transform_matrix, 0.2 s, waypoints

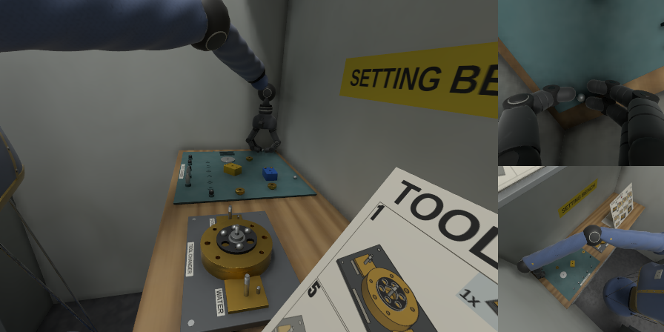R 972 169 10, 0 0 -100, -63 77 0, 16, tips 0 -20 158, 15 19 160, -15 19 160. Camera 394 -649 328, 49 79 -37, 86 -51 5
matrix: -0.774 -0.633 0.003 0.972 -0.633 0.774 0.001 0.169 -0.003 -0.001 -1.000 0.010; gripper: 0.016; thumb: 0.000 -0.020 0.158; index: 0.015 0.019 0.160; middle: -0.015 0.019 0.160

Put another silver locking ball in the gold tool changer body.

matrix: -0.775 -0.632 0.003 0.972 -0.632 0.775 0.000 0.169 -0.002 -0.002 -1.000 0.008; gripper: 0.015; thumb: 0.000 -0.018 0.158; index: 0.015 0.017 0.160; middle: -0.015 0.017 0.160
